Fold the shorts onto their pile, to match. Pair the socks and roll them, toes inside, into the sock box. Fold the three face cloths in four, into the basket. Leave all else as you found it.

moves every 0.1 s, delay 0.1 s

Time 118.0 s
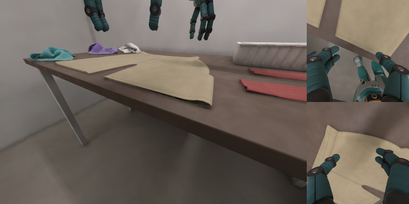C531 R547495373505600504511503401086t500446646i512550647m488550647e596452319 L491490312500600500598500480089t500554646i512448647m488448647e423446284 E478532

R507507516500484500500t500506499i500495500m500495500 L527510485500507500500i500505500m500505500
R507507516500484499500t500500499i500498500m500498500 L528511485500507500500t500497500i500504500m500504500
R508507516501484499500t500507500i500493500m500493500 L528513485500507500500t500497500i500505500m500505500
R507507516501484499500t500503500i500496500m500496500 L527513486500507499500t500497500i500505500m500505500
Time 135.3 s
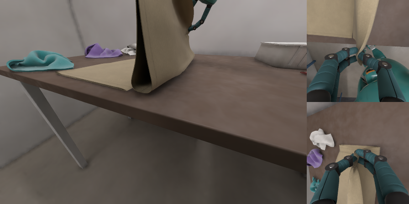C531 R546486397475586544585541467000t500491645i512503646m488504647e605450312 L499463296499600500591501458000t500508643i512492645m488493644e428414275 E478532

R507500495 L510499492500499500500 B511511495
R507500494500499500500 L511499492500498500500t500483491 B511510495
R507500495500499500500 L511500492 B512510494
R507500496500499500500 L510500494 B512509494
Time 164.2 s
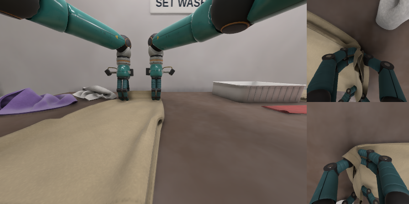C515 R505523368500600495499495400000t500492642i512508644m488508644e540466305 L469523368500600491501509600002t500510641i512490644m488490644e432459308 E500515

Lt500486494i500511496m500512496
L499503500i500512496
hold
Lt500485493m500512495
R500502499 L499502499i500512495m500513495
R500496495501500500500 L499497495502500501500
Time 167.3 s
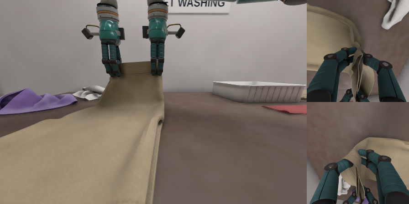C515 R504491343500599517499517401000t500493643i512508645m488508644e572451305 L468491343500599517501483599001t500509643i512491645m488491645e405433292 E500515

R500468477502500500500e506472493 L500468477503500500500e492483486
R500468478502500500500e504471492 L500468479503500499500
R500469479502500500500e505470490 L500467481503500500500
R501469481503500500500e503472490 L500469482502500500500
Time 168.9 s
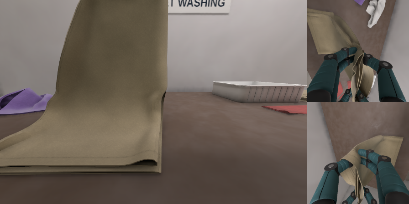C515 R504442321500592538499538408000t500493643i512508645m488508644e573416290 L468442321501592539501461592001t500509643i512491645m488492645e401413276 E500515

R500475495504500500500 L500475495504500501500
R500475496505500500500 L500476496505499500500e504489492
R500477496505500500500 L501477497505500500500e503490492
R500479497504500500500 L500478497504500500500i500514494
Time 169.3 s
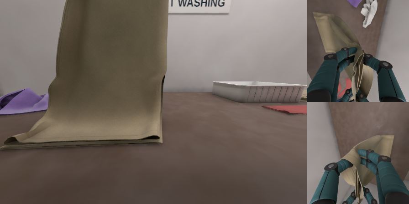C515 R504431319500590544499544410000t500493643i512508645m488507644e571411287 L468431320501590544501456590001t500510643i512491645m488492645e402409273 E500515

R500480498504500500500 L500479498504500500500e504496499
R500481499505500500500 L500481499505500500500e505499502
R500482500504500500500 L500482500504500500500e505498502
R500482501503500500500 L500482500503500500500i500514494
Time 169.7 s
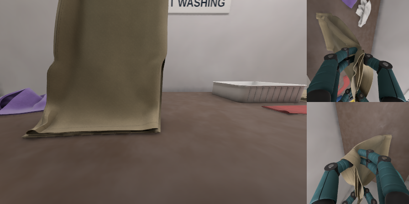C515 R504423318500587550499550413000t500493643i512508645m488507644e570407284 L468423319501587550501450587001t500510643i512491645m488492645e404408273 E500515

R500482502 L500482502
R500483503502500500500 L500482503502500500500
R500483503502500500500 L500482504503500500500
R500483504503500500500 L500482504503500500500
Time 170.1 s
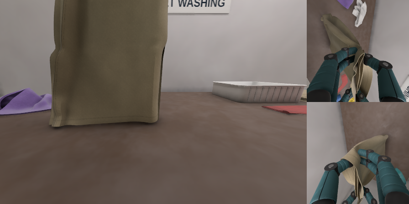C515 R504415319500585552499552415000t500493643i512508645m488507644e567404281 L468415320501585552501448585001t500510643i512491645m488492645e407406273 E500515

R500483505 L500483504502500500500
R500483505502500500500 L500483505502500500500
R500484505503500500500 L500484505503500500500
R500485505 L500484505503500500500
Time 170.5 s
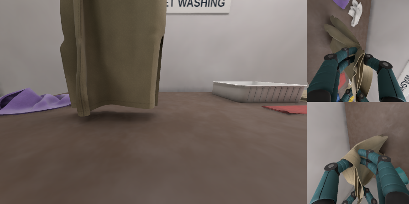C515 R504408321500584555499555416000t500493643i512508645m488507644e564402279 L468408322501584555501445584001t500510643i512491645m488492645e410404272 E500515

R500486505502500500500 L500486505
R500487505503500500500 L500487505502500500500
R500489505 L500488505503500500500
R500490505502500500500 L500489505503500500500
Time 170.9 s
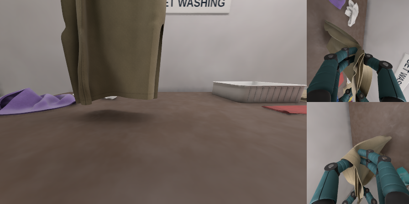C515 R504402324500582558499558418000t500493643i512508645m488507644e562400278 L468402324501582558501442582001t500510644i512491645m488492645e413402272 E500515

R500491504503500500500 L500491504503500500500
R500493503 L500493503
R500495502502500500500 L500495502502500500500
R500497501502500500500 L500497501502499500500
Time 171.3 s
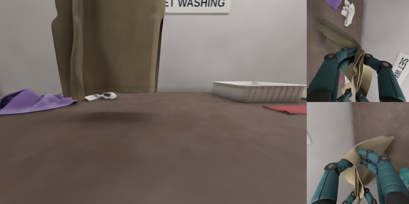C515 R504398325500580560499560420000t500493643i512508645m488507644e560399277 L468398326501580560501440580001t500510644i512491645m488492645e414401272 E500515

L500499500502500500500
R501500500501500500500
hold
R500500500 L500499500
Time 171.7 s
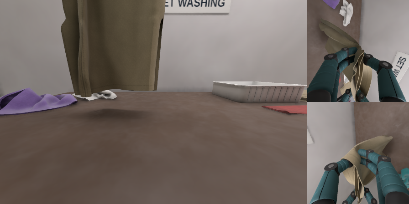C515 R504398326500579561500561421000t500493643i512508645m488507644e561399277 L468398326501579562501438579001t500510644i512491645m488492645e414401272 E500515

hold
hold
hold
hold
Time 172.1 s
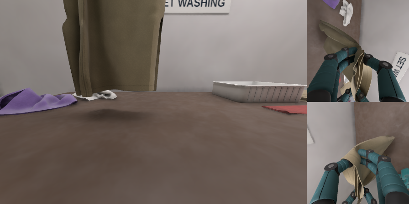C515 R504398326500579561499561421000t500493643i512508645m488507644e561399277 L468398326501579562501438579001t500510644i512491645m488492645e414401272 E500515

hold
hold
hold
hold
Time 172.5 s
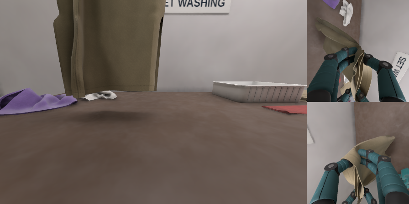C515 R504398326500579561500561421000t500493643i512508645m488507644e561399277 L468398326501579562501438579001t500510644i512491645m488492645e414401272 E500515

B500498500
B500496500
B500494500
B500492500
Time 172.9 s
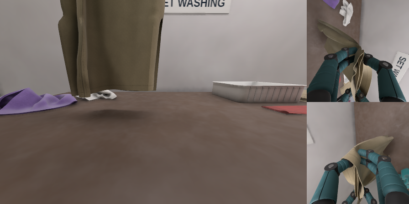C515 R504398326500579561500561421000t500493643i512508645m488507644e561399277 L468398326501579562501438579001t500510644i512491645m488492645e414401272 E500515

B500490500
B500488500
B500486500
B499484500
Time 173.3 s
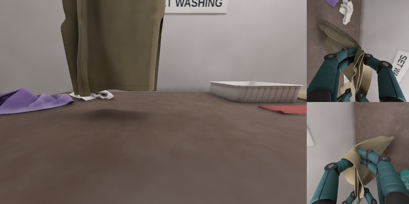C515 R504398326500579561500561421000t500493643i512508645m488507644e562399277 L468398326501579562501438579001t500510644i512491645m488492645e415401272 E500515

B499482500
B500481500
B500479500
B500477500
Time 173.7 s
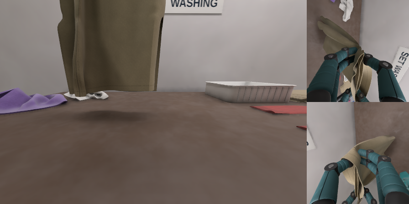C515 R504398326500579561500561421000t500493643i512508645m488507644e562399277 L468398326501579562501438579001t500510644i512491645m488492645e415401272 E500515

B500475501
B500474501
B500473500
B499472500
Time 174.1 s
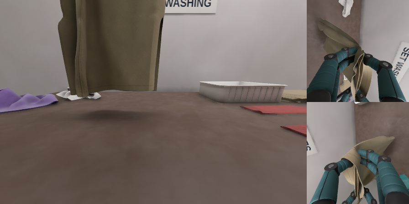C515 R504398326500579561500561421000t500493643i512508645m488507644e563399277 L468398326501579562501438579001t500510644i512491645m488492645e415401272 E500515

B499470500
B500468500
B500467500
B500466500
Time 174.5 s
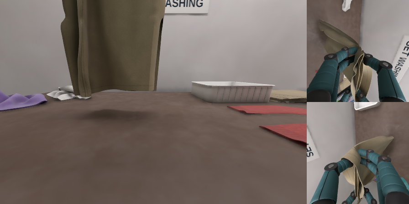C515 R504398326500579561500561421000t500493643i512508645m488507644e563399277 L468398326501579562501438579001t500510644i512491645m488492645e416401272 E500515

B499465500
B499464500
B500463500
B500462500
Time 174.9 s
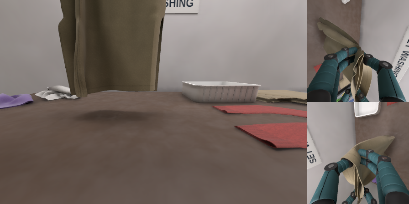C515 R504398326500579561500561421000t500493643i512508645m488507644e563399277 L468398326501579562501438579001t500510644i512491645m488492645e416401272 E500515

B500462500
B500461500
B499460501
B499460501
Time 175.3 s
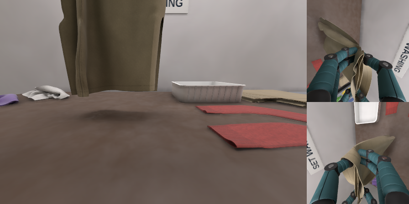C515 R504398326500579561500561421000t500493643i512508645m488507644e563399276 L468398326501579562501438579001t500510644i512491645m488492645e416401271 E500515

B500459500
B500459500
B499459500
B499459500
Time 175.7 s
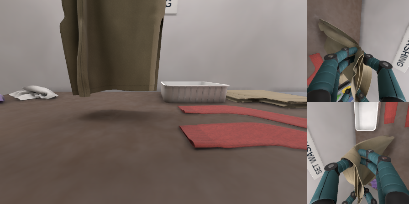C515 R504398326500579561500561421000t500493643i512508645m488507644e563399276 L468398326501579562501438579001t500510644i512491645m488492645e416401271 E500515

R500499499 B500459500
B500459500
B500459500
B499460500
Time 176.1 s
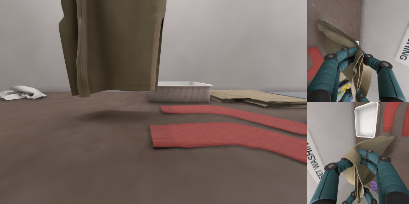C515 R504398326500579561500561421000t500493643i512508645m488507644e563399276 L468398326501579562501438579001t500510644i512491645m488492645e416401272 E500515

B499461501
B500461501
B500461500
B500462500
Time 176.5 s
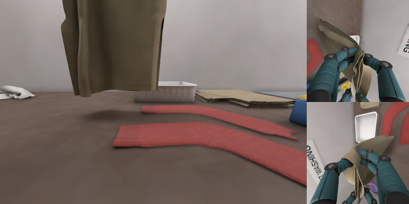C515 R504398326500579561500561421000t500493643i512508645m488507644e563399277 L468398326501579562501438579001t500510644i512491645m488492645e416401272 E500515

B499463500
B499464500
B500465500
B500466500
